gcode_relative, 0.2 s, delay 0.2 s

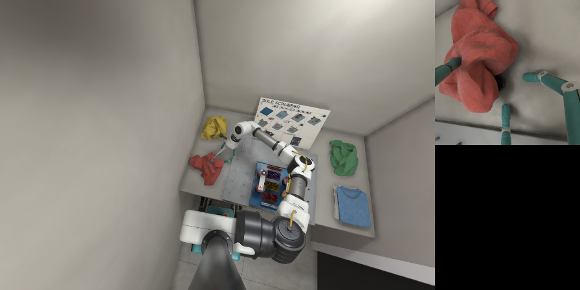R 435 50 803, -35 35 -87, 61 -62 -50, 96, tips 0 -90 200, 32 17 203, -34 16 203. Base. Camera 46 4 1912, 40 7 -92, 16 -99 0

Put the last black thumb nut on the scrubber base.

G91 G1 X-6.5 Y3.6 Z0.1 A0.0 B0.0 C0.0 S98.1
